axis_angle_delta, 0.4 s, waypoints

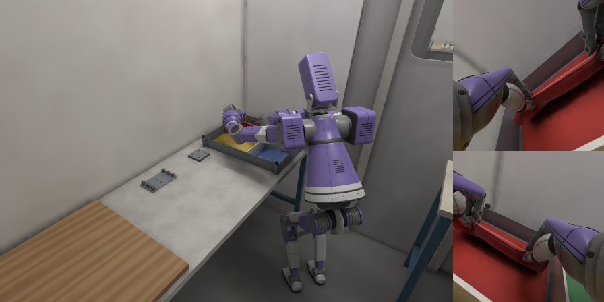R 584 144 866, 43 4 -90, 73 -60 33, 0, tips 12 38 126, 17 53 126, 4 52 126, -13 47 121. L 708 256 869, 29 -16 -95, -61 73 -31, 0, tips 16 -39 125, 24 -52 126, 3 -49 125, -13 -47 122. Base. Camera -1082 701 1760, 84 -15 -52, -19 -98 -2

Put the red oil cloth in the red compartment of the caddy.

right position: -0.9 0.8 -1.1; rotation: 0.44 0.90 -0.02 0.5; thumb: 0.5 2.7 -1.0; index: 0.3 -1.6 -0.6; middle: 0.1 -0.9 -0.5; ring: 0.0 0.0 0.0
left position: -0.6 0.9 -1.3; rotation: 0.65 0.46 0.60 1.2; thumb: 0.2 -2.5 -1.0; index: -0.5 1.5 -0.6; middle: 0.1 0.4 -0.2; ring: 0.0 0.0 0.0
base: 0.0 0.0 0.0
